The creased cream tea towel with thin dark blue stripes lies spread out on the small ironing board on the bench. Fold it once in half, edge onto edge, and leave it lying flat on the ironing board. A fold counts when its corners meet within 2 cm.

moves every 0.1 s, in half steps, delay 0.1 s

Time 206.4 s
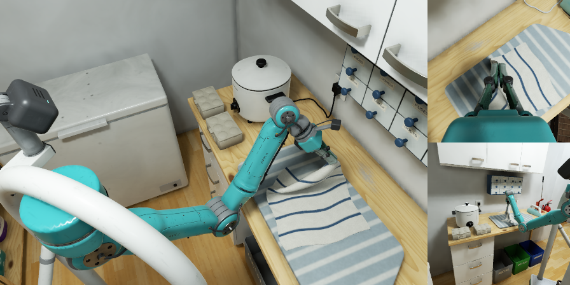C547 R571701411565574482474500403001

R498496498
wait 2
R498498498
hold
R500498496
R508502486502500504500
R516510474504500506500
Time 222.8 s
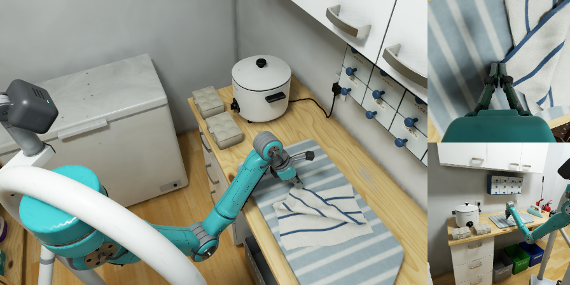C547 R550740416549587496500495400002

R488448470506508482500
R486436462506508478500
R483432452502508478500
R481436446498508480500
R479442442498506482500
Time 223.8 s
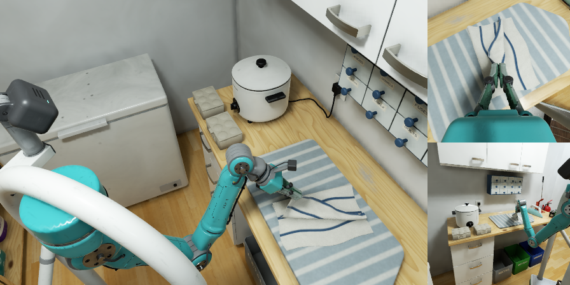C547 R541716388572569491487501401002

R481540432500508506500
R481548436500506508500
R483554440502506512500
R485554444502506512500
R487550452502504512500
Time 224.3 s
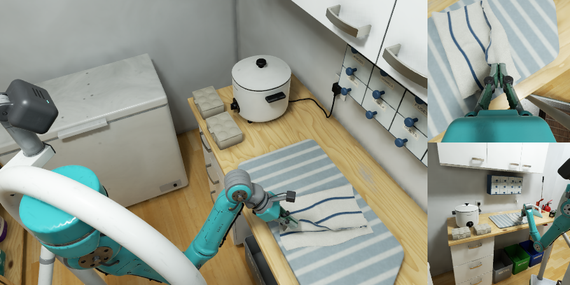C547 R536729371566574488481500402002

R488542460502504510500
R490532470502504508500
R494522480500502506500
R496510490
hold
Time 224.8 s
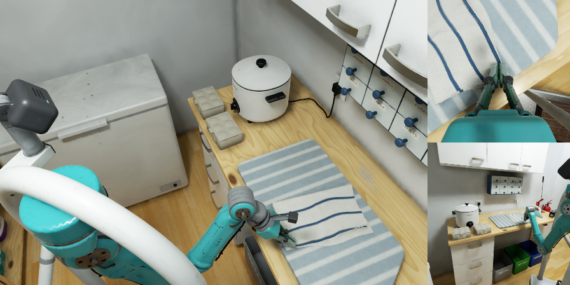C547 R534738362560579487479500402002

hold
hold
R500498502500500500512
R502498508500500500524
R502498510
R500498508500500500539
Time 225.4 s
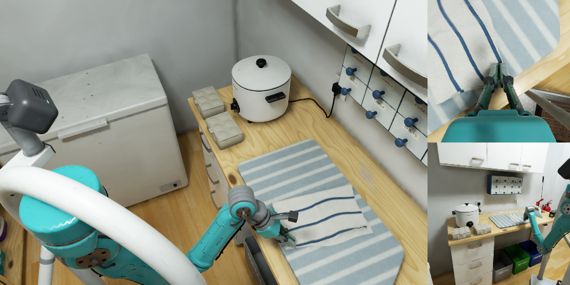C547 R534738364560579487479500402007

R498498500
R496498488
R494498476
R492500470
R492502466
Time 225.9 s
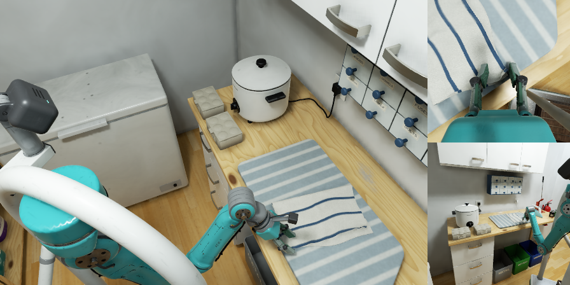C547 R533739361560579487479500402042

R492502464
R490500462
R490498464
R492498470
R494496476500502500503
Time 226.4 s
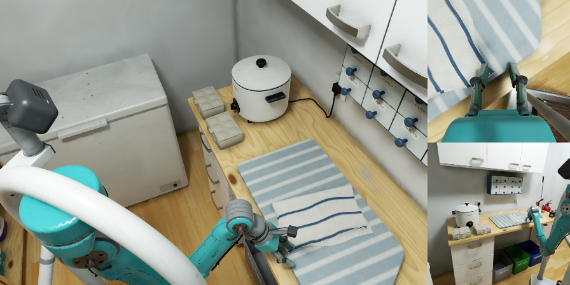C547 R531739351560579487479500402042

R496486484
R498474492500500498508
R500462498500498496500
R508450504500498492515
R530440516498500490500
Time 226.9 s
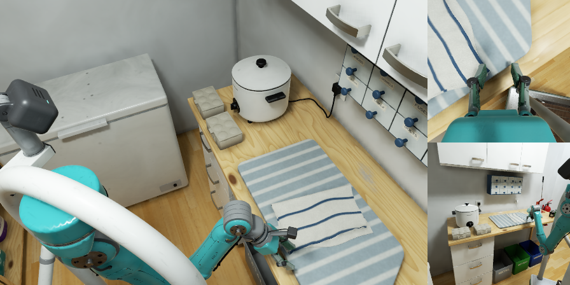C547 R532731350563577487479500402057

R554432529498500488507
R568434535498500490500
R572440537498500494504
R564448533498502494500
R552458527500500494500
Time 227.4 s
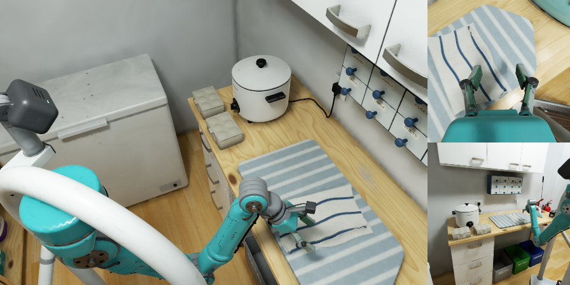C547 R547716358568572485479500402068

R538468520500500494500
R526476514
R512486506
R502494500500498498503
R498498498500498498503
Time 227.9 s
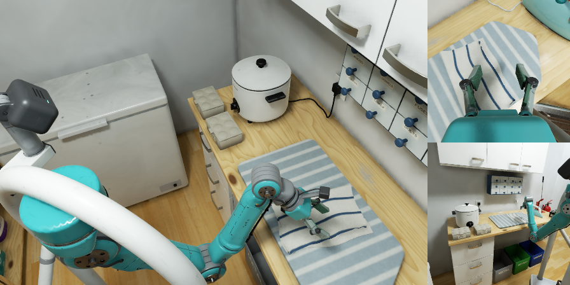C547 R555710363570570485478500402068

R498498498500500498503
R498498498500500500503
R498498500500500500500
hold
hold
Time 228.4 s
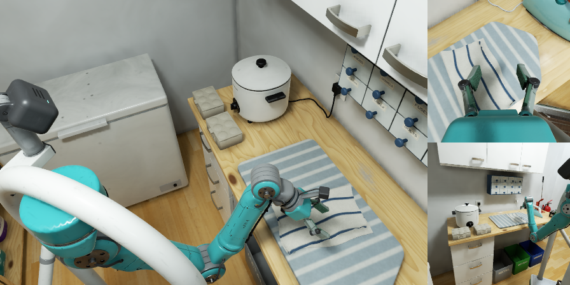C547 R555710363570570485479500402071

hold
R514502504502502502492
R534508512502504506477
R554516521502506512500
R566522527504508514483
R570526529506508516500
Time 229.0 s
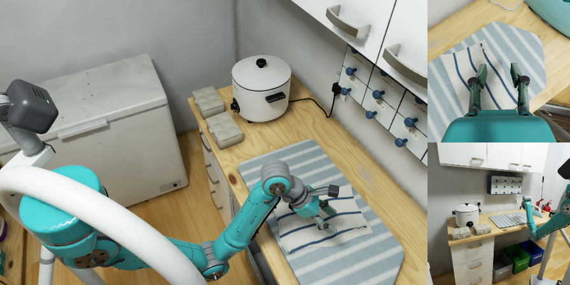C547 R564714366565574483475500403046

R568532529506506518483
R564540529506504522500
R560544527508504524489
R552538523508504522500
R542532518508502518496
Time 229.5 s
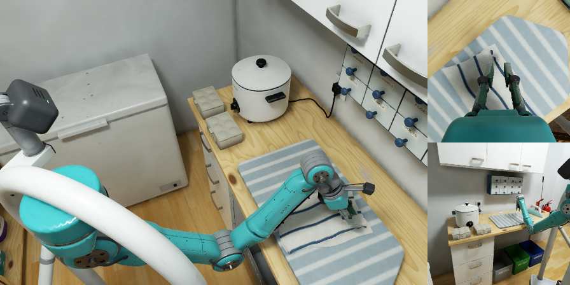C547 R581723373549585484470499405016

R530524514506500512500
R520518510504500508500
hold
R500500500502500502500
hold
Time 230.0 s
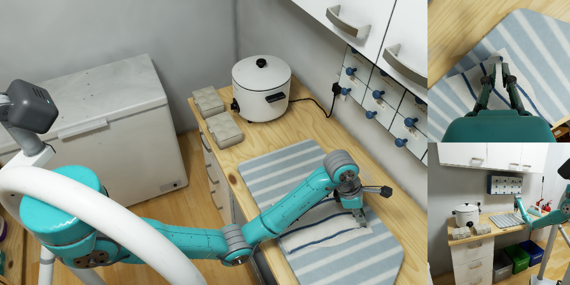C547 R589730377539591487469500405012

hold
R498514496502500502488
R498530494502500506500
R502536492504500510500
R510532490506500514500
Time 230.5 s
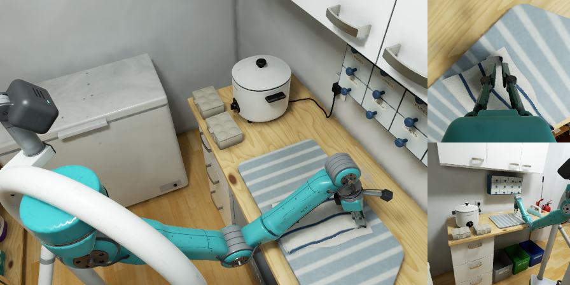C547 R589735376535593488469500405012

R516520488506500514500
R518506488504500510500
R518500488502500508500
R520498488502500508500
R520498488504500508500
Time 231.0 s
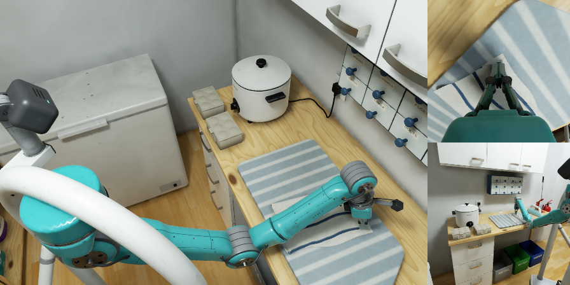C547 R594739374526596491468500405000

R520496490504500506500
R516488490
R510478492500498496500
R496466500496498488500
R480460508494500482500
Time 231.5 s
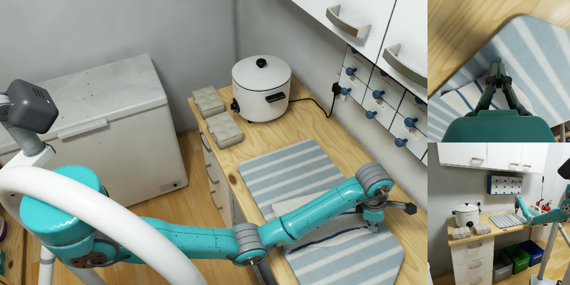C547 R599736371523597493469500405000

R470460512494500480500
R466464514494500482500
R470474512494500486500
R478482508496502490500
R488488504
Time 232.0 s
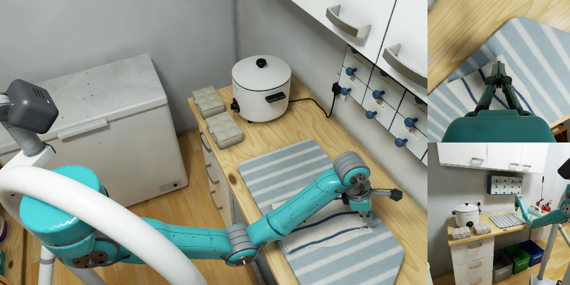C547 R592728375538592488469500405000

hold
hold
hold
R504516500502500506500
R508534498504498512500
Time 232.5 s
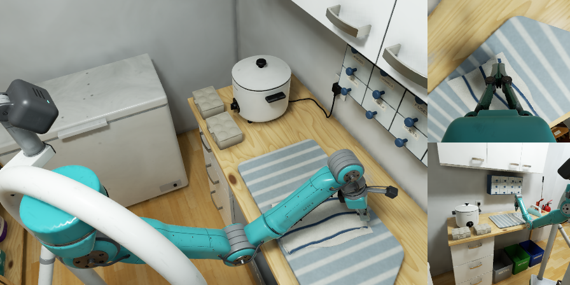C547 R591728375539591488469500405000

R508542498504498516500
R504538498504500514500
R502530498504500510500
R500520498504500508500
R498510500
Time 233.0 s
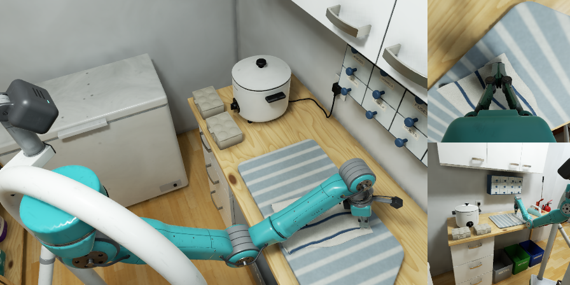C547 R593738375527596491469500405000

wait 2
R498496498
hold
R498500498
R498504498
R498504498
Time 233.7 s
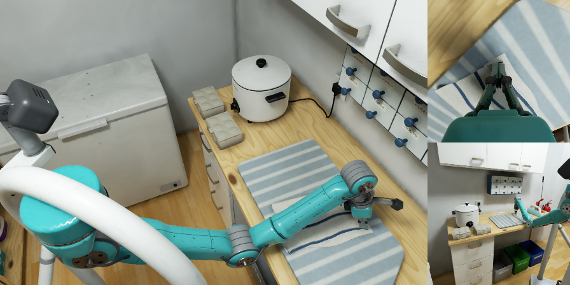C547 R593739375526596492469500405000

R498502500
hold
R498504498
R500504498
R502502496
R502504496
R502504496
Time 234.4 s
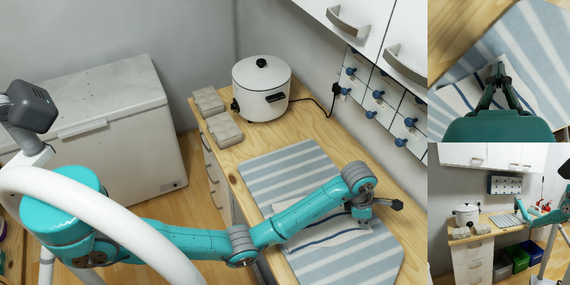C547 R594740375526596491469500405000

R502504496
R504504494
hold
hold
hold
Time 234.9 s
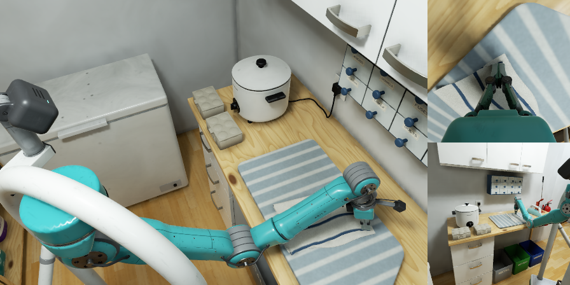C547 R595740374526596492469500405000

R496480500498500496500
R492464500496500490500
R484456504496500486500
R480458506496500486500
R482464506496500488500
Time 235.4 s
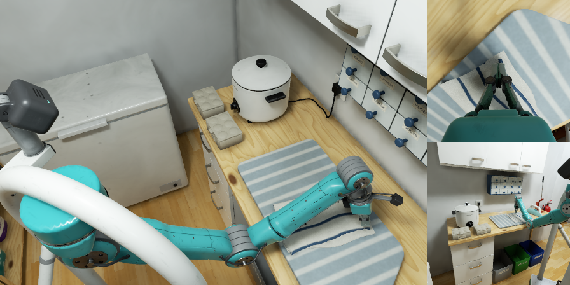C547 R592732375534593489469500405000

R486474506496500490500
hold
R496494500
hold
hold
R488482494498500494514
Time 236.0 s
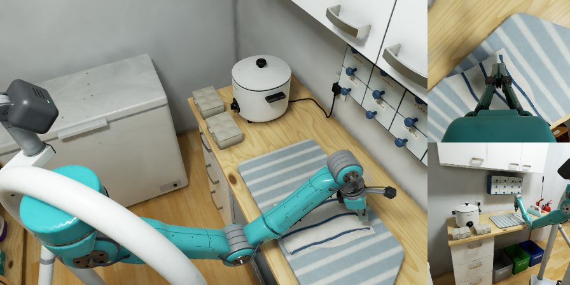C547 R591729376538591487469500405000

R476464490496498486540
R462446486494496478540
R452436481492496474540
R440440475492496474540
R430452471492496478540
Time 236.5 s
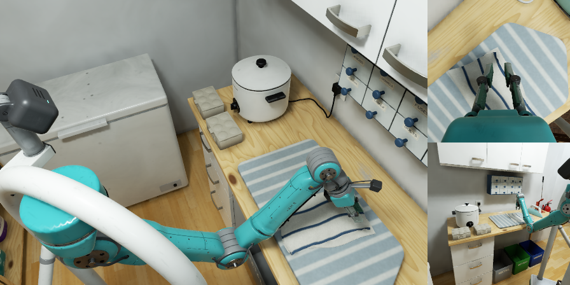C547 R582717372554583485472500404033

R424462467494498480525
R422468467494498482513
R430474469494498486500
R442480473496498488505
R458484480498500490500
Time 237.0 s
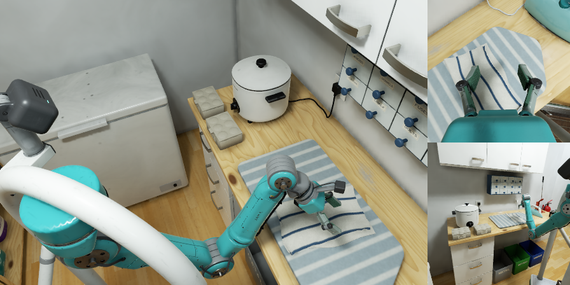C547 R563708364568571483475500403078

R470488486498500494500
R484494494
R494498498
R498498498
R498496498
hold
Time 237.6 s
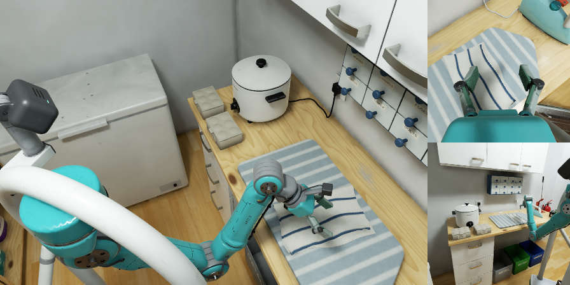C547 R557707362571568482475500403080

hold
hold
hold
hold
hold
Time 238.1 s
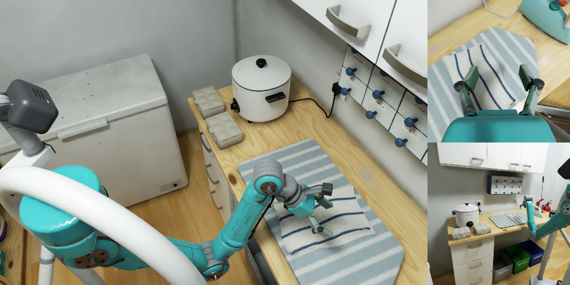C547 R557707362571568482475500403080

hold
hold
hold
hold
hold
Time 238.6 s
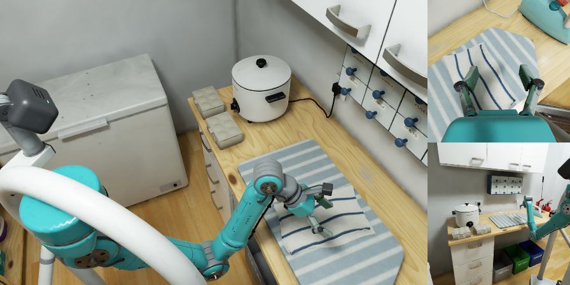C547 R557707362571568482475500403080

done
